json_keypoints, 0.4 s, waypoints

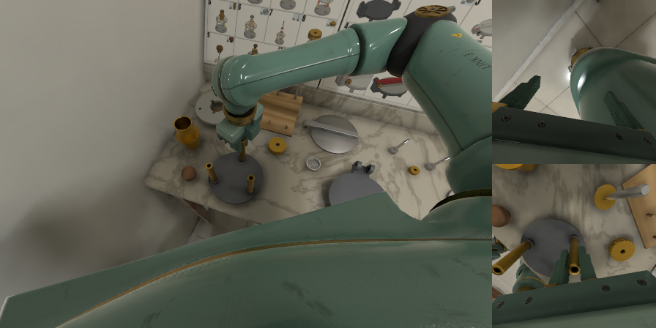R 392 -74 915, 0 0 -100, 59 -81 0, 16. L 118 235 468, 0 0 -100, 0 -100 0, 110. Base. Head -15 64. Camera 127 -16 1351, 42 -11 -90, -26 -97 0
{"right": {"points": [392.5, -73.9, 1035.0, 381.7, -58.9, 915.0, 403.2, -88.4, 915.0]}, "left": {"points": [118.7, 234.6, 588.2, 118.5, 169.6, 468.2, 118.5, 299.6, 468.2]}, "base": [0.0, 0.0, 0.000], "head": [-0.261, 1.116]}

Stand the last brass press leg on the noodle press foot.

{"right": {"points": [392.1, -72.7, 1031.0, 383.8, -61.7, 910.9, 401.1, -85.6, 911.1]}, "left": {"points": [119.4, 234.3, 588.2, 119.3, 169.2, 468.2, 119.2, 299.2, 468.2]}, "base": [0.2, -0.1, 0.000], "head": [-0.261, 1.114]}
